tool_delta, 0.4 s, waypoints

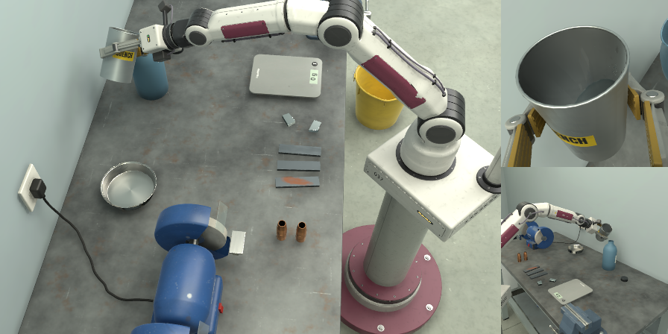R -376 1088 1144, -87 47 18, 48 66 58, 82. Camera 2212, -1 82 58, 100 2 0

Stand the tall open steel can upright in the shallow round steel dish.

R428442492509493446490
